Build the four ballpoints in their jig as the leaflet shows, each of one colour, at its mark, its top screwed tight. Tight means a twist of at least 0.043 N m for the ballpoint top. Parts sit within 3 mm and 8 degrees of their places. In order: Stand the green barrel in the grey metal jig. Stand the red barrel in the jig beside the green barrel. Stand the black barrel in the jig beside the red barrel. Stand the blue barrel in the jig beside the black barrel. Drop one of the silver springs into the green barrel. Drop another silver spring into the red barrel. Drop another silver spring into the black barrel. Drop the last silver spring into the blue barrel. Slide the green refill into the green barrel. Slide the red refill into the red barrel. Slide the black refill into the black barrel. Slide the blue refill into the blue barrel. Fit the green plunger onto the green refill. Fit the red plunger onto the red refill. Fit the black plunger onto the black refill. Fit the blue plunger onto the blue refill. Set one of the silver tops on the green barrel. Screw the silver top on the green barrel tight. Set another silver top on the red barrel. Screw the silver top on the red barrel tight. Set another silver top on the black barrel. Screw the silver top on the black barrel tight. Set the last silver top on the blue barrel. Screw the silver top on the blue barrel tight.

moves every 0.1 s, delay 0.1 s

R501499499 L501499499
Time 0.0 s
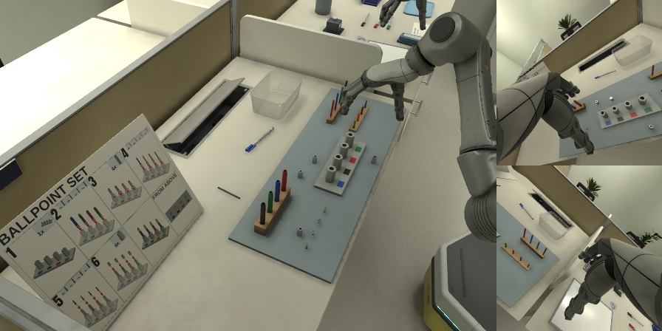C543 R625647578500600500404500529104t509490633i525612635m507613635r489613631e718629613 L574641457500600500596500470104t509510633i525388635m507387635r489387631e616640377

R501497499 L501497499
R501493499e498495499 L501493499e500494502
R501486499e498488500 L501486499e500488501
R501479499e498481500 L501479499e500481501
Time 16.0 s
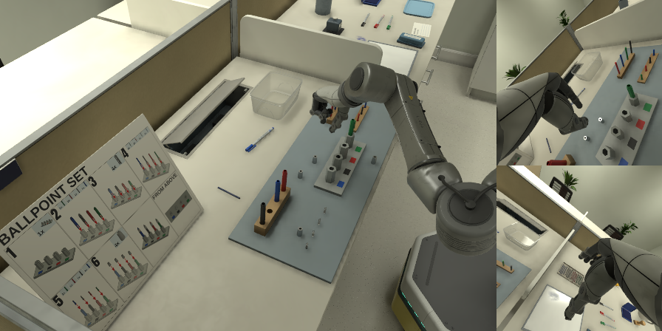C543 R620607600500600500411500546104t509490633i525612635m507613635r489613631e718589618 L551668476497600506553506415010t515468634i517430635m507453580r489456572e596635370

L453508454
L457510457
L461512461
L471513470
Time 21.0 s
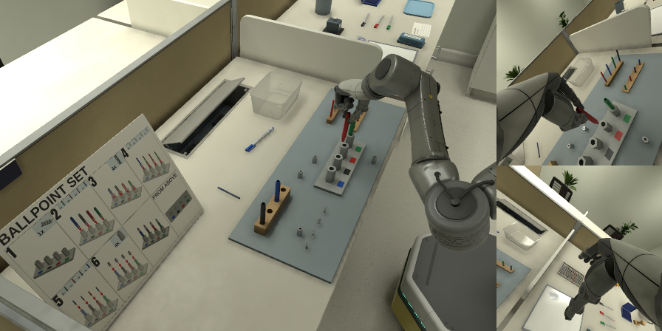C543 R620607600500600500411500546104t509490633i525612635m507613635r489613631e718589618 L569669487496600506554507416000t517461634i518439635m507451568r489454560e595642377

hold
hold
L500499498
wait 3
L505506502
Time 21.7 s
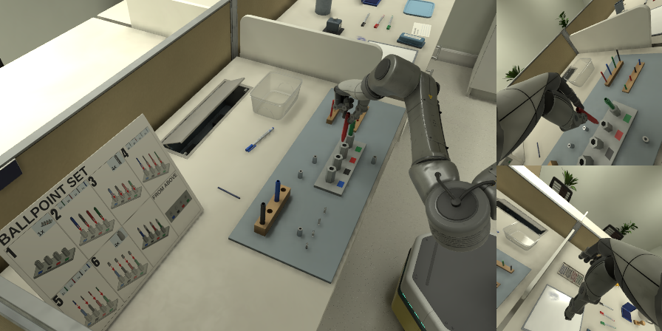C543 R620607600500600500411500546104t509490633i525612635m507613635r489613631e718589618 L568669487496600506554507416000t517461634i518439635m507451568r489454560e595642377

L508512503
L507515503
L504515500
L502518499
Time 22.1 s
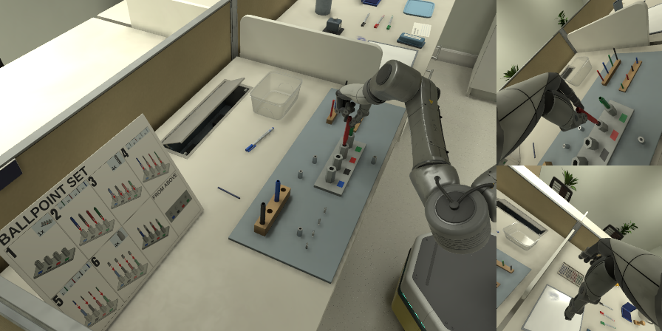C543 R620607600500600500411500546104t509490633i525612635m507613635r489613631e718589618 L571674488496600506554507416000t517461634i518439635m507451568r489454560e597645378

L501520499500500500500
L500520500
L501517499t503488496i501511496
L501511499t501496499i500504499
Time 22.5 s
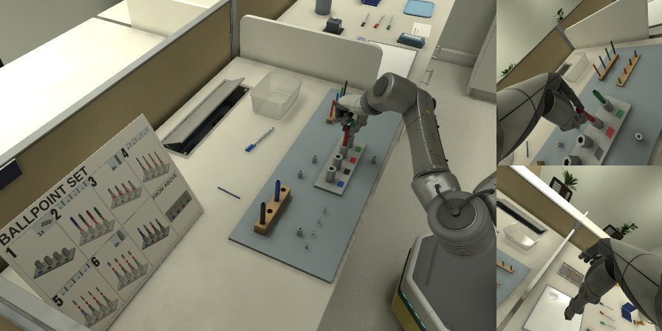C543 R620607600500600500411500546104t509490633i525612635m507613635r489613631e718589618 L571681488497600505555506416000t517461634i518439635m507451568r489454560e600649378

L501506499t500501500i501500500
Li501500500
L500500499t500501500i500499500
hold
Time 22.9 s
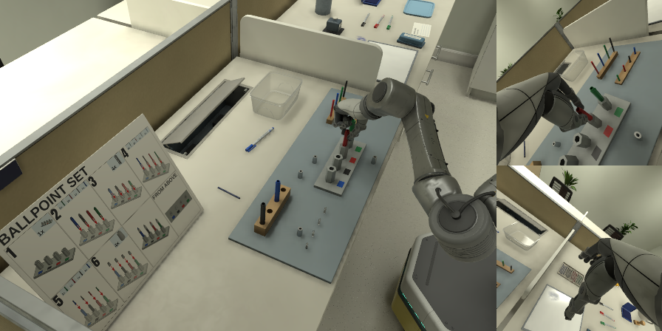C543 R620607600500600500411500546104t509490633i525612635m507613635r489613631e718589618 L571684488496600505555506416003t516463634i519437635m507451568r489454560e601651378

Lt499502500i499497500
Lt499504499i499496499
Lt500503500m500500501r500501501
L501498500t499502500i499498500m500501505r500502505
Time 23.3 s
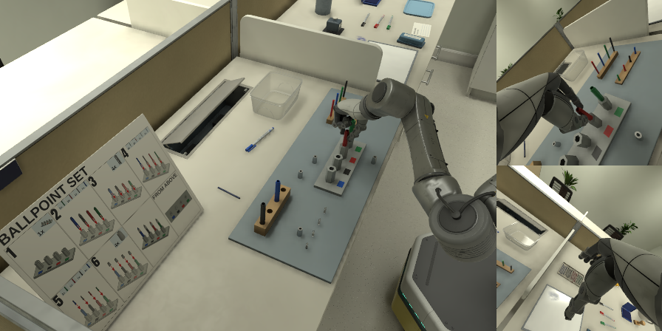C543 R620607600500600500411500546104t509490633i525612635m507613635r489613631e718589618 L571685488496600505555507416007t516466634i517433635m507451568r489454560e601651378

L501489499i500498501m500501504r500501506
L500478498t500501501i500499501m500501507r500501506
L492469489t500501500r500501506
L481465478t500501500i499500500m499499504
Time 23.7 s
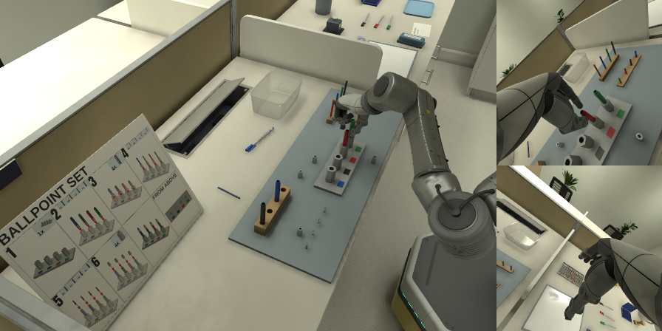C543 R620607600500600500411500546104t509490633i525612635m507613635r489613631e718589618 L570679487496600506555507416010t516468634i517431636m507453575r489456567e600649378

L468470465m499500502
L460480456m500500502r500500501
L455490451m500500502
L454494449500501500500m500500502
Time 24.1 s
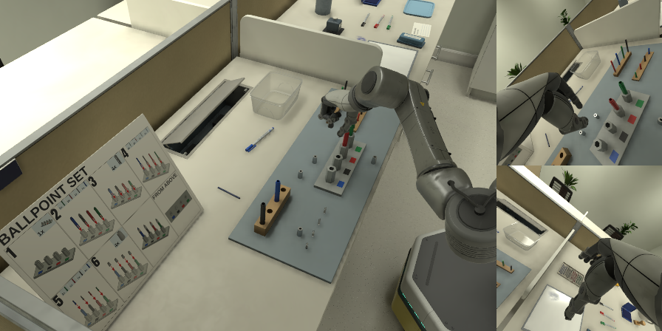C543 R620607600500600500411500546104t509490633i525612635m507613635r489613631e718589618 L557669473496600506554507416010t515468634i516431636m507453578r489456571e598636367

L454498449m500500502
L454500449
L455503450
L454503450
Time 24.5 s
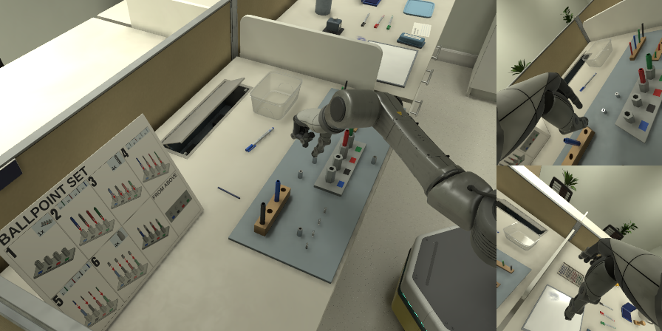C543 R620607600500600500411500546104t509490633i525612635m507613635r489613631e718589618 L537668452497600506553507416010t515468634i516431636m507453580r489456571e601624356

L455506450
L455507451
L459509455
L464511460
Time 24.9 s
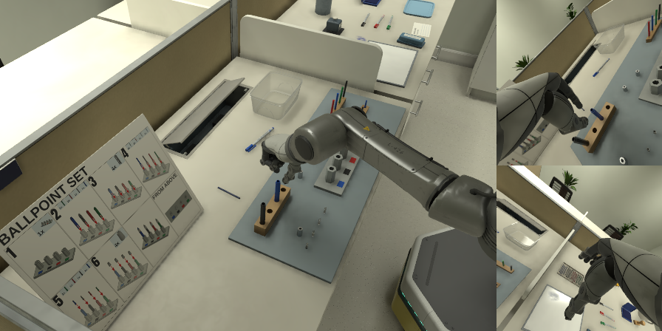C543 R620607600500600500411500546104t509490633i525612635m507613635r489613631e718589618 L521671434497600506553507416010t515468634i516431636m507453580r489456571e602618353

L474512470
L483512480
L492507490
L499503497
